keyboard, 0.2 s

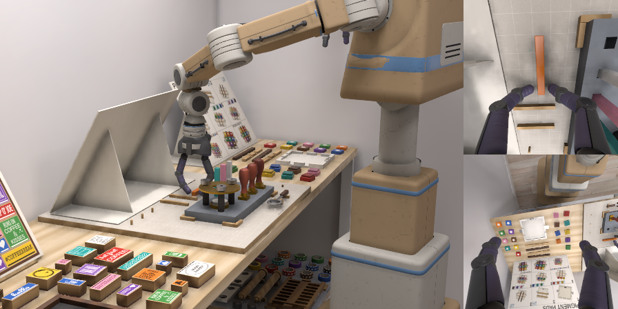R 318 139 2069, 0 100 0, -56 0 -83, 126, tips 0 -74 146, 0 74 147. L -95 509 1725, 0 100 0, 93 0 -37, 22, tips 0 20 146, 0 -19 146. Base. Camera 540, 0 23 97, 100 -1 0

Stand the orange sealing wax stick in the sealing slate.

L> x8 thumb 0 -5 1 index 0 5 0
